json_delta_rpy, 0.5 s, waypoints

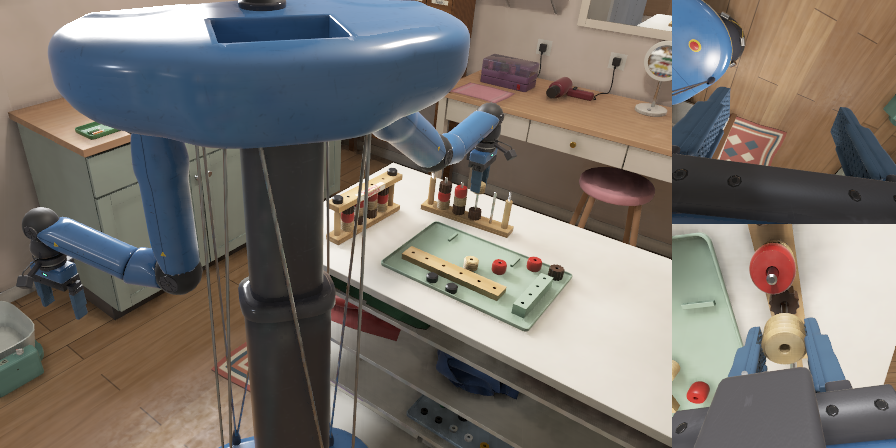R 441 -695 932, 0 0 -100, 64 -77 0, 38. L 220 472 864, 0 0 -100, 64 77 0, 94. Base. Camera -1007 152 1768, 82 -23 -52, -26 -97 2

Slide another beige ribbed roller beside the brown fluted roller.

{"right": {"position": {"x": -0.4, "y": 0.3, "z": -38.7}, "grip": 0.00}, "left": {"position": {"x": -0.1, "y": 0.2, "z": -0.1}}}
